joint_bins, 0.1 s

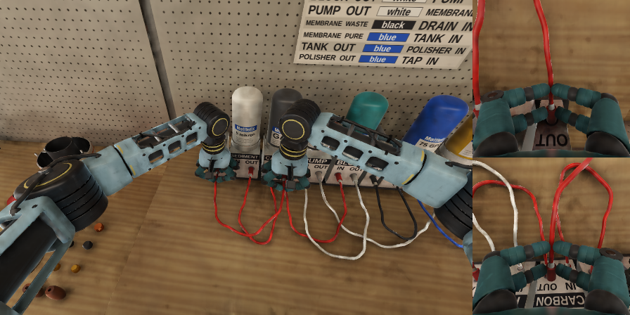R joints 73 34 -76 93 75 -95 -25, 503 -128 88, 2 0 -100, 15 99 0, 2, tips 19 -9 109, 19 10 109, -19 13 109, -19 -13 109. L joints 73 12 -78 63 70 -88 -47, 566 57 46, 3 0 -100, 11 99 0, 0, tips 19 7 109, 19 -9 109, -19 -12 108, -19 12 108. Torso joints 705. Base. Head 0 45. Camera 138 0 567, 70 0 -71, 0 -100 0

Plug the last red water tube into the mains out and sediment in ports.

128 128 128 128 128 128 128 0 128 128 128 128 128 128 128 128 128 128 128 128 128 128 128 127 128 128 127 0 128 128 128 128 128 128 128 128 128 128 128 128 128 128 128 128 128 128
